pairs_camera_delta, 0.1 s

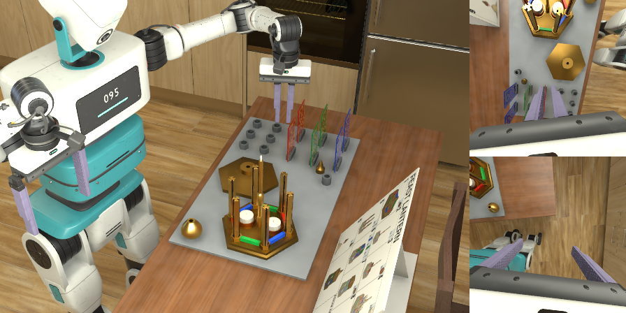R -353 103 1234, 1 79 61, -57 50 -65, 128. L 131 -107 1659, 1 80 61, -99 -7 10, 18. Base. Camera 1997, -1 -79 -61

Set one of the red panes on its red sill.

R: position x=+0 y=+0 z=+0 | L: position x=+14 y=-17 z=+24 rotation rx=+0.4 ry=+6.5 rz=+5.5 | base forward=+0 left=+0 turn_left=+0.0
